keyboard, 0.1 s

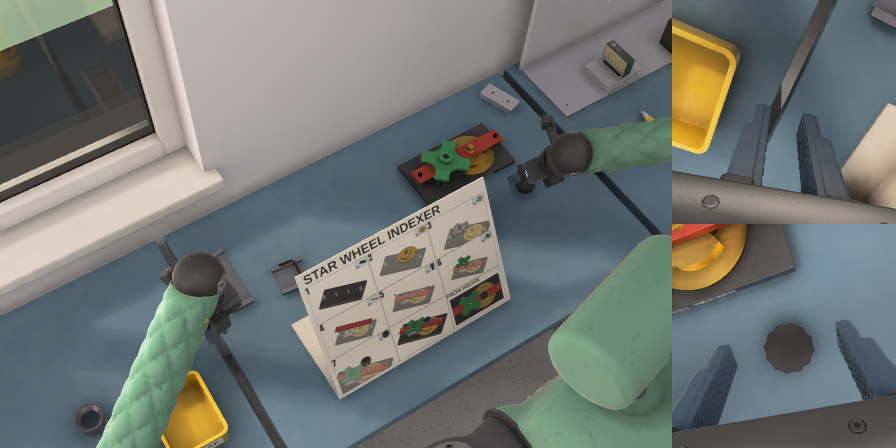R 408 1581 1152, -20 88 43, 90 0 43, 75. L -243 1485 719, 0 100 0, 75 0 67, 22. Base. Camera 1647, -1 84 54, 100 1 0

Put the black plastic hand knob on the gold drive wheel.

R> f1
